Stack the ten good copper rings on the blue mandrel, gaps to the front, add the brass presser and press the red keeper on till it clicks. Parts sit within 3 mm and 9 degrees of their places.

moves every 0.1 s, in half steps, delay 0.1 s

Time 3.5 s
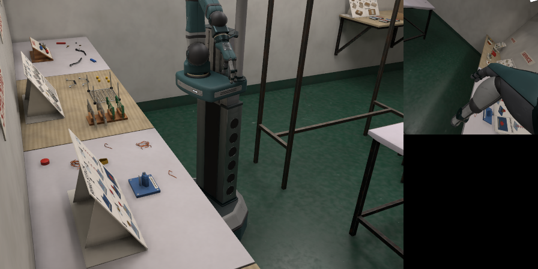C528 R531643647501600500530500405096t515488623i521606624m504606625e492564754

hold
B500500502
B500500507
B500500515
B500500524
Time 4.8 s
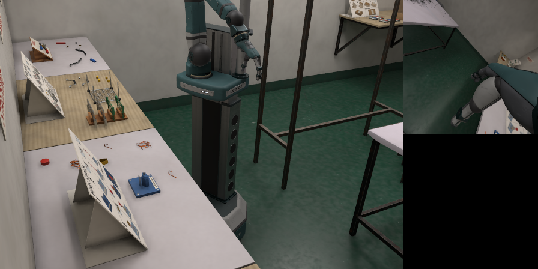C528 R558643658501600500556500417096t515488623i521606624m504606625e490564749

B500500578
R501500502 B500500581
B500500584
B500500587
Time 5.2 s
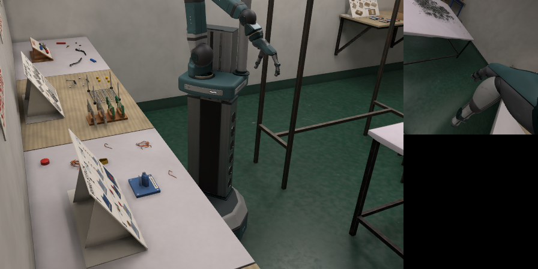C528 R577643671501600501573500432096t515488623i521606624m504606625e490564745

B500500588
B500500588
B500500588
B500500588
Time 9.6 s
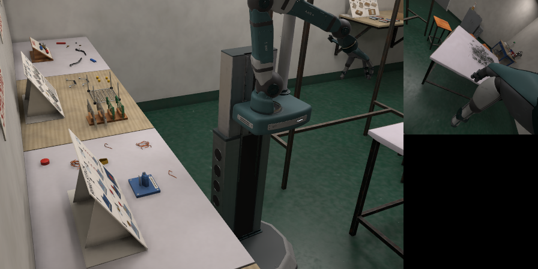C528 R667643652500600501599500514096t515488623i521606624m504606625e555564631

B499500482
B500500470
R500500497 B500500460
B500500451
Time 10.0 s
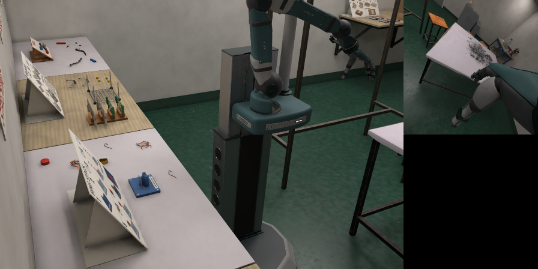C528 R667643646500600501600500508096t515488623i521606624m504606625e554564631

R499500498 B500500443
B500500435
R500500497 B500500428
B500500423
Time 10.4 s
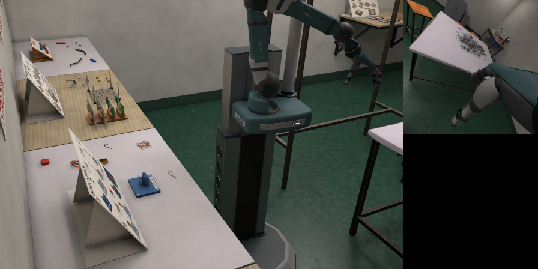C528 R665643628500600501600500491096t515488623i521606624m504606625e552564633

B500500419
B500500417
B500500415
B500500416
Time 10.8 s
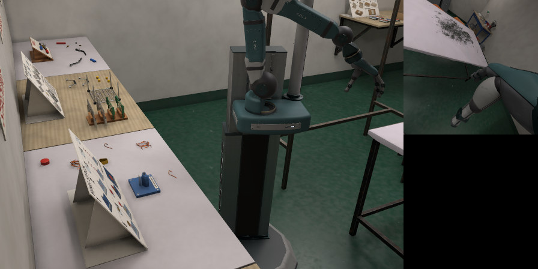C528 R658643605500600501595500468096t515488623i521606624m504606625e550564636

B500500417
B500500420
B500500424
B500500430
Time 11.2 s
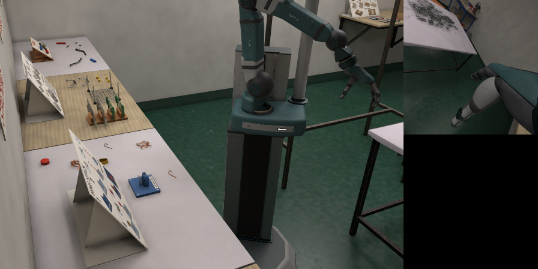C528 R646643585500600501585500447096t515488623i521606624m504606625e548564640

B500500437
B500500445
B500500454
R500500500 B500500463
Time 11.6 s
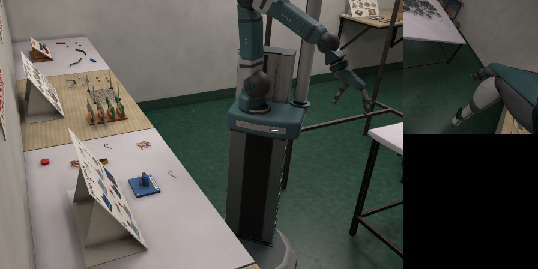C528 R634643571500600500574500433096t515488623i521606624m504606625e547564643

B500500473
B500500484
R501500502
hold
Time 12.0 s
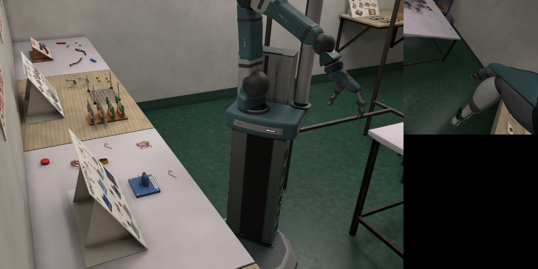C528 R629643567501600500569500428096t515488623i521606624m504606625e547564645

hold
hold
hold
Rm500497500
Ri498500500m500480498
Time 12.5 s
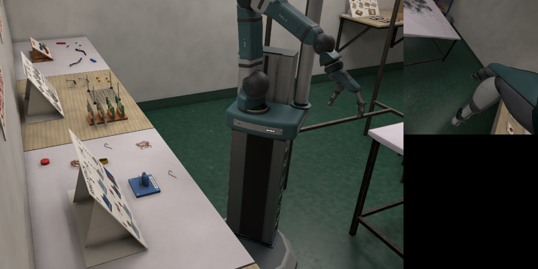C528 R629643567501600501569500428096t515488623i521606624m504606625e546564645

Ri496500500m500453483
Ri495500500m502444459
Rm502461454
Ri498500500m502485467
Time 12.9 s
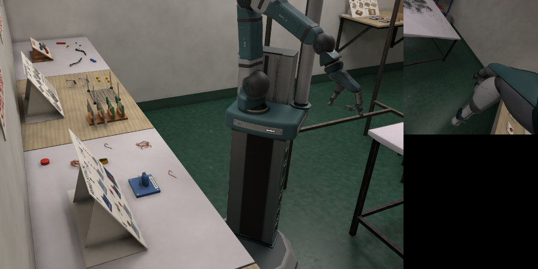C528 R629643567501600501569500428075t515488623i517605624m505550597e546564645

hold
hold
R489502488500506500500t500502501i499498501
R477506472500512500500t500512501i499489501
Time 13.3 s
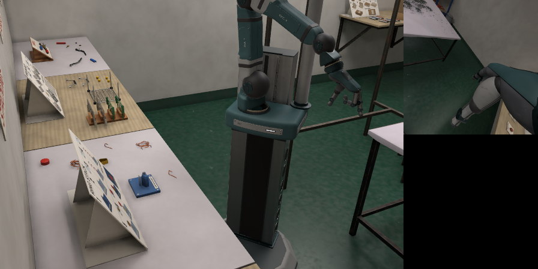C528 R629643567501600501569500428072t515488623i516605624m506544575e546564645

R465512457502518499500i500488501
R455514444502524499500t500512501i500488499
R441518429500530497500t500507499i500489489
R430520415500534497500t500504497i501486482
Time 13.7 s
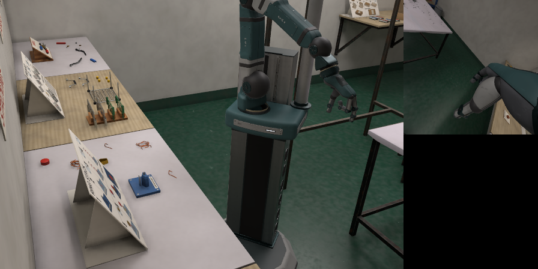C528 R621645558502600502558500419050t515502625i515590625m506544575e549563644

R423522408500534497500t500506493i501489485
R422522406499534498500t500511485i501490492
R417522410499534498500t500510484i501490498
R412522414499534498500t501511488i502488500
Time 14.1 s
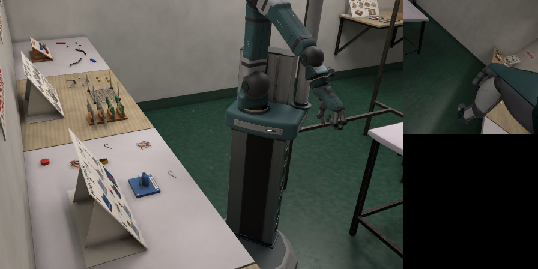C528 R608650540505600502537500407032t516512615i516574608m506544575e555562639

R405524424499532498500t501510495i501488500
R397526433499532498500t501510498i500495500
R389526446499534498500t501510500i500495500
R387526453499534498500t501507500
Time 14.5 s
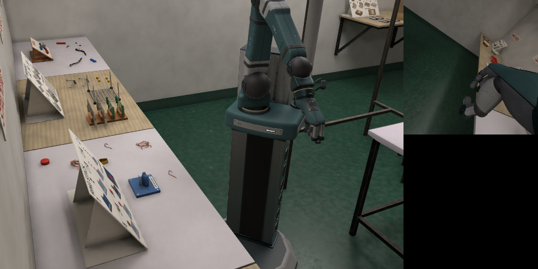C528 R589655526507600501515500401014t517524606i518563608m506544574e559562630

R385526457499532498500t501508500
R385526457499532498500t500498499i501497499
R385526457499532498500t500502498i501494497m500500497
R383526458497530500500t500502500i500500499m500500499
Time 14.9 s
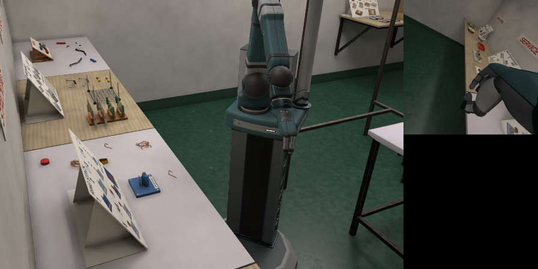C528 R568660517509600499491500400007t517530606i518559608m506544574e559563623

R382528467497530500500t500503501i499502501m500500501
R381528475499530498500i499502501m500500502
R380528491499530498500t501502498i501497499m500500499
R378530502497530500500t500501499i500501500m499500500
